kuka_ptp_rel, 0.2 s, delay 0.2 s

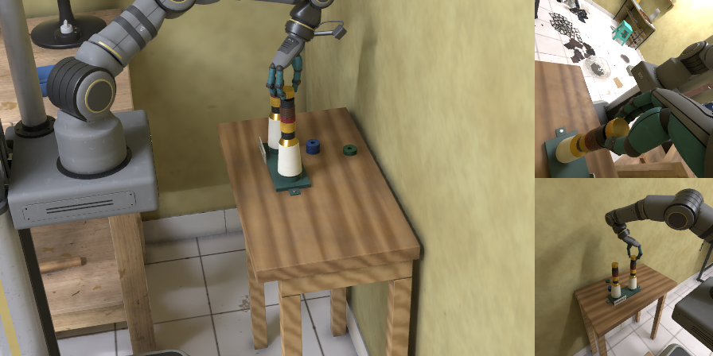R joints -38 57 -38 57 17 109 155, 476 113 231, 0 0 -100, -86 -51 0, 26, tips 13 19 105, 20 57 106, 6 58 106. Torso joints 591. Base. Camera 172 -1542 1129, 13 82 -55, 98 -18 -5

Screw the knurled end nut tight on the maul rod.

PTP_REL {A1 -0.92, A2 -0.55, A3 0.02, A4 1.05, A5 -1.73, A6 -1.14, A7 -2.54}
GRIP(27.4)
SET_thumb({thumb_x -0.5, thumb_y -5.1, thumb_z 0.5})
SET_index({index_x 0.4, index_y 2.3, index_z 0.9})
SET_middle({middle_x 0.0, middle_y 3.2, middle_z 0.5})
